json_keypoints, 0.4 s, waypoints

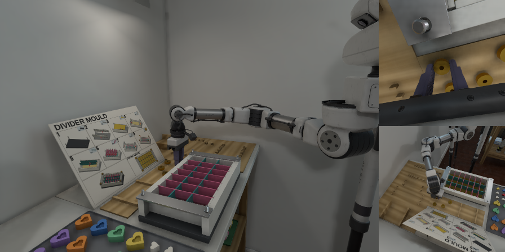R 819 -55 18, 0 0 -100, 3 100 0, 29. Base. Camera 401 711 397, 42 -88 -24, -91 -42 -3
{"arm": {"points": [819.3, -55.1, 137.7, 818.6, -79.3, 17.6, 820.2, -30.3, 17.7]}, "base": [0.0, 0.0, 0.000]}

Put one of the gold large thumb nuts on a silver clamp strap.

{"arm": {"points": [818.5, -55.9, 144.6, 818.4, -65.7, 24.6, 818.8, -45.5, 24.6]}}
